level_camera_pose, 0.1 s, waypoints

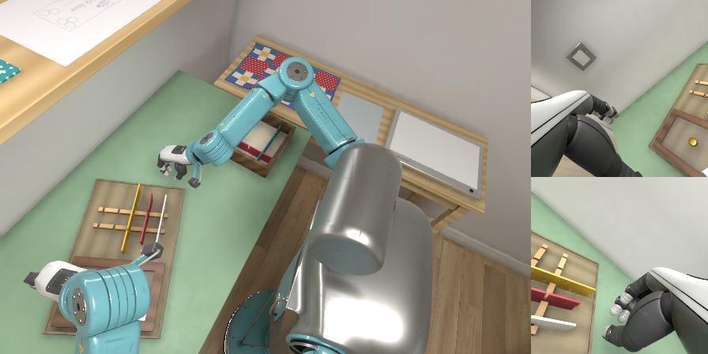R -109 839 557, -7 100 1, -89 -7 45, 16, tips 15 31 124, 21 62 125, 4 62 125. L -190 622 154, 0 100 0, 94 0 -34, 96, tips 15 12 123, 21 -106 124, 4 -106 125. Base. Camera 1779, 16 81 56, 98 -19 0
R473710389493600501411493545016t500500500i500500500m500500500 L452656289500600500594500466096t500500500i500500500m500500500 B500500500

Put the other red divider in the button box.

R465710377493600500402493519016t500501500i500499500 B500499500
